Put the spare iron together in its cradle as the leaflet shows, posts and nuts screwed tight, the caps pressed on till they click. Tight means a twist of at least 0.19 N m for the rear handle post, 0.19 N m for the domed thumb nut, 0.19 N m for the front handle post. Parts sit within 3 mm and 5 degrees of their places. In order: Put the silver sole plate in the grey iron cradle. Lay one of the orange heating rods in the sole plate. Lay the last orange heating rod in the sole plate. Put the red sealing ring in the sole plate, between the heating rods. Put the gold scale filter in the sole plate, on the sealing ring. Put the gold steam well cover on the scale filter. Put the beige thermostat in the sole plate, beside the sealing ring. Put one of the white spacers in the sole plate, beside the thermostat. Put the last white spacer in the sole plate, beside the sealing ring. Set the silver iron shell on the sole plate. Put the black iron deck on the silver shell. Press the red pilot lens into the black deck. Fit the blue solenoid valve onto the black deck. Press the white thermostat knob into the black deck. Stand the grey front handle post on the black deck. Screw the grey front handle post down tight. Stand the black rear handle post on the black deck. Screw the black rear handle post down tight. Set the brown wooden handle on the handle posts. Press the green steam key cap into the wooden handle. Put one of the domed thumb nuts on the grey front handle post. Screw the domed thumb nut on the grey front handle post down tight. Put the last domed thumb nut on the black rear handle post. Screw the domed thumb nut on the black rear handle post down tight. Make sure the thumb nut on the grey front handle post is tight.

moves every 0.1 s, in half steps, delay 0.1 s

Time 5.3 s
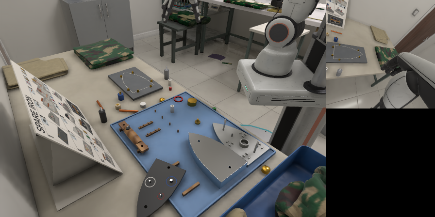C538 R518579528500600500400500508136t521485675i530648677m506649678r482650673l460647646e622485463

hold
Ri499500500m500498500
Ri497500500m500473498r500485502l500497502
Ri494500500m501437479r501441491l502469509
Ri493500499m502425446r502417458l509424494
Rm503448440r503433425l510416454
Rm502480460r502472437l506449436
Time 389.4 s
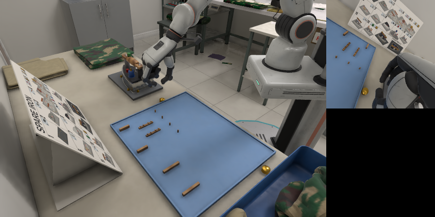C538 R491626442500600501413501451007t524546655i525587657m509562605r486557593l469555584e595494474

R513560489496480500500
R506552496498486500500
R502532500498494500500
R502512500498498500500
hold
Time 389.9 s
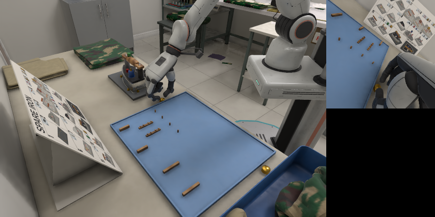C538 R492638440501600500419501442007t524546655i525587657m509562605r486557594l469555584e587499473

hold
Rt500499500i499501500
R502500504t500494500i499507500
R502502504t500493500
R502504502
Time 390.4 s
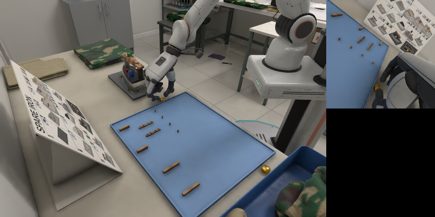C538 R492638440501600500419500442015t524541655i524593657m509562605r486557594l469555584e586499474

R502504502
R502506502
R502508502
R502508500
R502508500
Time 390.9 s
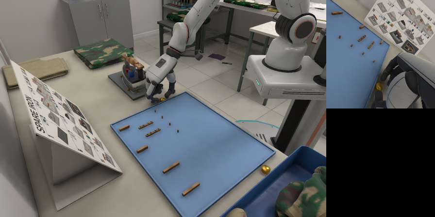C538 R492641440501600500419501442017t524539655i524594657m509562605r486557594l469555584e585500473

R502506502
R502506502
hold
hold
hold
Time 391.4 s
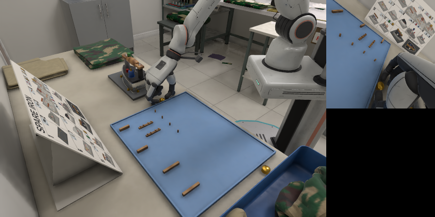C538 R492642440501600500419500442017t524539655i524594657m509562605r486557594l469555584e584501473

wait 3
R502496502
hold
hold
Rt500505500i500499500
Rt500509500i500495500
Rt500507500
Rt500502500i500495500
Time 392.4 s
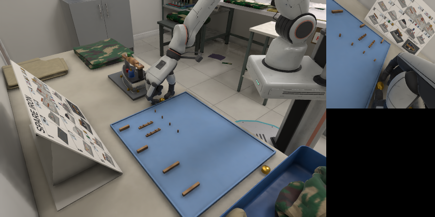C538 R492642440501600500419500442010t524545655i524591657m509562605r486557594l469555584e584500473

Rt500495500i500498500
Rt500497499i500498499
Rt501501498i501496498m500500496r500500496l501501497
Rt501506498i501494498m500499495l501501496
Rm500500495r500500496
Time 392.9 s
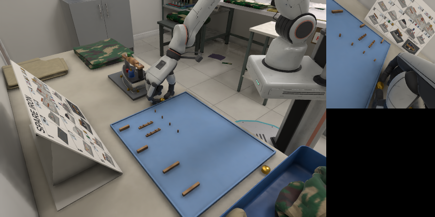C538 R492642440501600500419500442009t525544654i525587656m509562602r486557591l470556582e584500473

Rm500500495r500500496l501501497
Rt500504499i501495498m500500496r500500496l501501497
Rm500500496r499501496l501501497
Rm500500496r499501496l500501497
Rt500505498m500500496r500501496l500501497
